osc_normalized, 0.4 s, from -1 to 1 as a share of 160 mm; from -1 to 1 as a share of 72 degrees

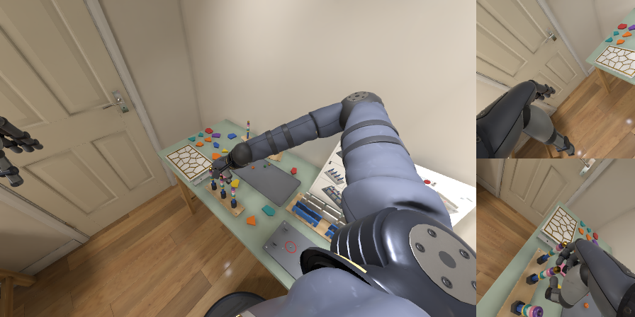R 521 -203 146, 0 0 -100, 96 27 -1, 12, tips 17 27 106, 17 66 108, 6 43 74, -10 39 65, -21 39 59. L 548 216 439, 0 0 -100, -100 0 0, 96, tips 15 12 123, 21 -106 124, 4 -106 125, -13 -107 122, -28 -104 102. Base. Head -31 44. Camera 120 -43 669, 62 -37 -69, -51 -86 0

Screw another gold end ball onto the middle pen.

[0.002, 0.007, 0.001, -0.004, 0.002, 0.331, 0.74, 0.000, 0.000, 0.000, 0.000, 0.000, 0.000, 0.000, 0.000, 0.000, 0.000, 0.000, 0.000, 0.000, 0.000, 0.000, 0.000, 0.000, 0.000, 0.000, 0.000, 0.000, -1.00, 0.000, 0.000, 0.000, 0.000, 0.000, 0.000, 0.000, 0.000, 0.000, 0.000, 0.000, 0.000, 0.000, 0.000, 0.000, 0.000, 0.000, 0.000, 0.000, 0.000]
